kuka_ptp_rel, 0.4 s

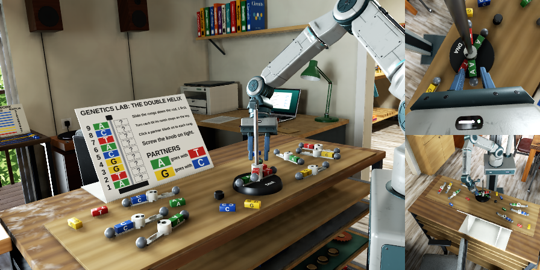R joints 62 49 40 97 -11 60 -121, 488 -210 85, -8 43 -90, 99 17 -1, 36. Torso joints 584. Camera 182 803 401, 43 -88 -22, -90 -43 -6

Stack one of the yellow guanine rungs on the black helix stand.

PTP_REL {A1 5.84, A2 -10.25, A3 -2.48, A4 12.08, A5 11.05, A6 -15.84, A7 17.40}
